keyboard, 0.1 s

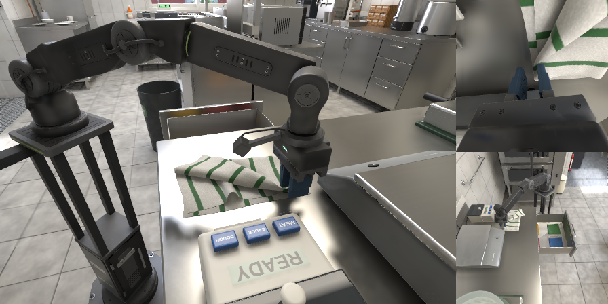R 126 296 337, 4 100 -2, -27 3 96, 22. Camera 1211, 0 55 84, 100 0 0

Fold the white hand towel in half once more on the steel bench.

> a9 r11 w7 e1 z4
